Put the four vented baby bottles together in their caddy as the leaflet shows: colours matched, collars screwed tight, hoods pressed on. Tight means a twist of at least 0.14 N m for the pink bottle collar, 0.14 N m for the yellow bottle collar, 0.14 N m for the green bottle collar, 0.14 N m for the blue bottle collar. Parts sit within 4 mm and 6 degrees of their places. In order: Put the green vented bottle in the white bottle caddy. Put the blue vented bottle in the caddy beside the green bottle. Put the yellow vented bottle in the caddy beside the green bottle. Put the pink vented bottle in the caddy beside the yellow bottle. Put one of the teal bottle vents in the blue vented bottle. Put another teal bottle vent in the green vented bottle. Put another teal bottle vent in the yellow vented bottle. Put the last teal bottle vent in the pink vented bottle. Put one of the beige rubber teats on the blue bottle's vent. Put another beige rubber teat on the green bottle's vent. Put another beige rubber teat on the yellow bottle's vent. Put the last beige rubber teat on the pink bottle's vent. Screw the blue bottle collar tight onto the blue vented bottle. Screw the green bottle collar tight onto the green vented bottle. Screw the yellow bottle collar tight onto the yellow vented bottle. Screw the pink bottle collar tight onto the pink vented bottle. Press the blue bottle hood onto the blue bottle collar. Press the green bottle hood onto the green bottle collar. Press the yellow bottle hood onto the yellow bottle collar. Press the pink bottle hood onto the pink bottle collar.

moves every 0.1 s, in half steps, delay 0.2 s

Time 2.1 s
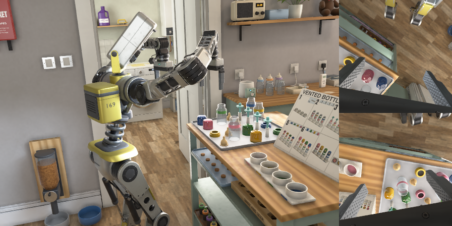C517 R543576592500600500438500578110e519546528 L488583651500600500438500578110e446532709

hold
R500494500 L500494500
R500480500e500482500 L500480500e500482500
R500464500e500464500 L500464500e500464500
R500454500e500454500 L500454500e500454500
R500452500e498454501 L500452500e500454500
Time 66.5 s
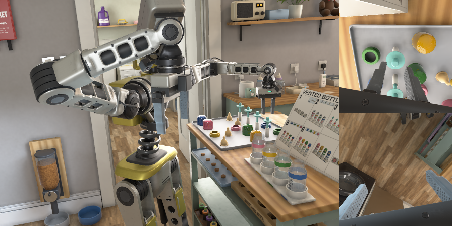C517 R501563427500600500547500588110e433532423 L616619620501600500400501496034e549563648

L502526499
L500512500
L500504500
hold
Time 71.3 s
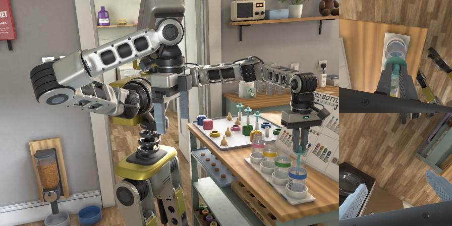C517 R501563427500600500547500588110e433532423 L601610482500600501401500486015e579552551

L502526499
L500514500
hold
hold
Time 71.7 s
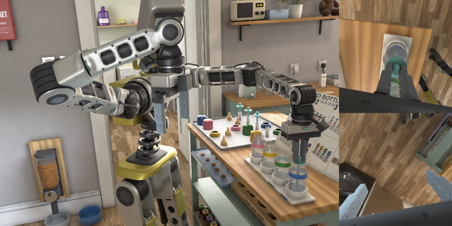C517 R501563427500600500547500588110e433532423 L601618482500600500401500486015e579557551

hold
L500502500500500500518
hold
hold
hold
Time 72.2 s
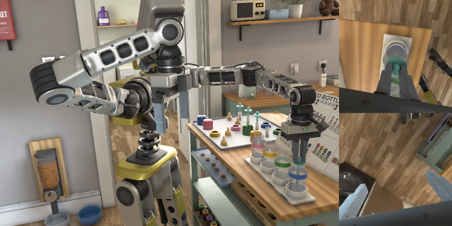C517 R501563427500600500547500588110e433532423 L601618482500600500401500486015e579557551

L502484506
L502458516
L504450545
L504466580e527468584
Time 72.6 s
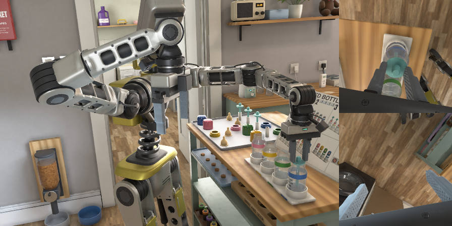C517 R501563427500600500547500588110e433532423 L601617483500600500401500486033e579556551

L506482604501500502505e527474607
L508488610
L507492608501500502497
L506496610
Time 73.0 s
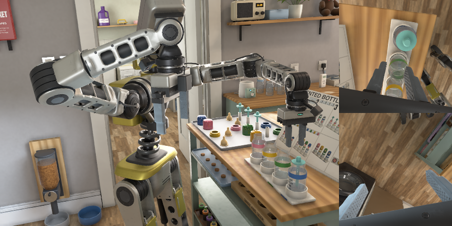C517 R501563427500600500547500588110e433532423 L602609498501600500401500486038e584550568

L506498612
L508502612
L508504610
L505506607
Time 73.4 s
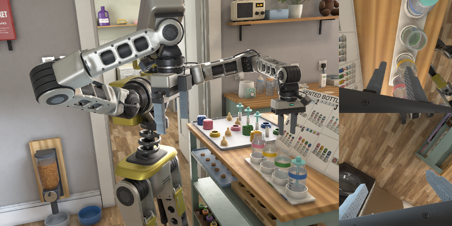C517 R501563427500600500547500588110e433532423 L603608521500600499401500486035e585549591

L504504605502500499500
L505504607
L505504607
L503506609e450512582
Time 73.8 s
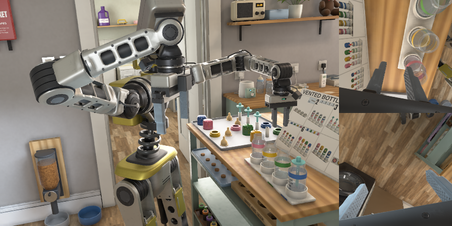C517 R501563427500600500547500588110e433532423 L605609544500600500401500486035e580552613

L503506609e445510578
L505506607
L508508604
L509508601
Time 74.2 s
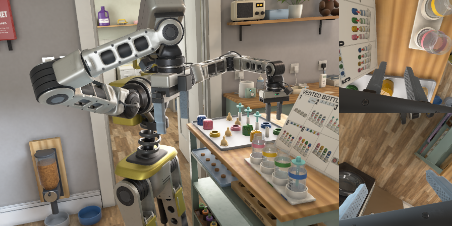C517 R501563427500600500547500588110e433532423 L606610568501600500401501486035e570554631

L508510604
L505512609
L504512611
L504508611
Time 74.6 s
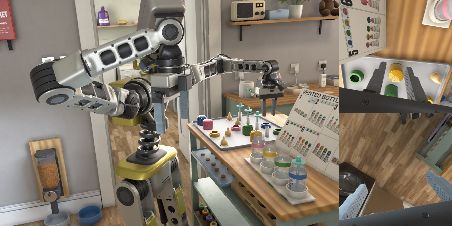C517 R501563427500600500547500588110e433532423 L607611590500600500401500486035e558559643

L506508610
L505514609
L507516606
L505516609e474514509
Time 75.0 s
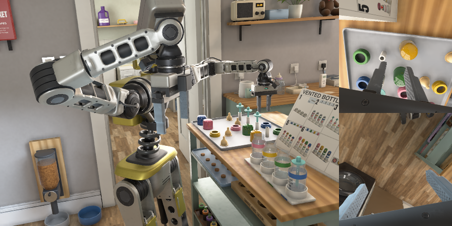C517 R501563427500600500547500588110e433532423 L608614614500600500401500486035e546563650

L505514600e479514508
L504510582
L502506553
L502502522
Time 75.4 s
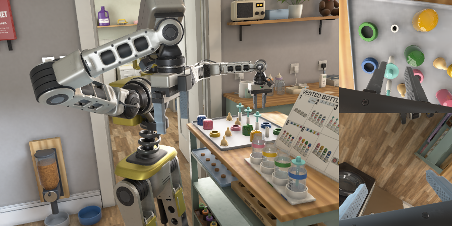C517 R501563427500600500547500588110e433532423 L610617637500600500401500486035e539566653

hold
hold
hold
hold
